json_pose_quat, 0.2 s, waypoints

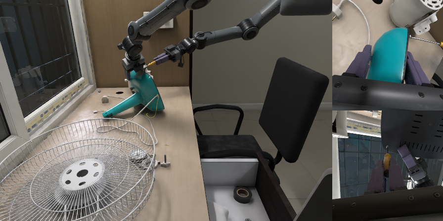R 654 173 207, 51 80 -30, -85 45 -26, 12. L 692 326 166, 42 -49 -76, -47 -84 28, 61. Base. Camera -49 1216 461, 49 -78 -40, -85 -52 -3
{"right": {"position": [0.654, 0.173, 0.207], "rotation": [0.552, -0.482, 0.648, 0.208], "gripper": 0.012}, "left": {"position": [0.692, 0.326, 0.166], "rotation": [0.209, 0.917, -0.195, 0.276], "gripper": 0.061}, "base": [0.000, 0.000, 0.000]}

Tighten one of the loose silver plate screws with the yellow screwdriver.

{"right": {"position": [0.654, 0.177, 0.206], "rotation": [0.490, -0.307, 0.745, 0.330], "gripper": 0.000}, "left": {"position": [0.686, 0.322, 0.160], "rotation": [0.222, 0.916, -0.200, 0.267], "gripper": 0.024}}
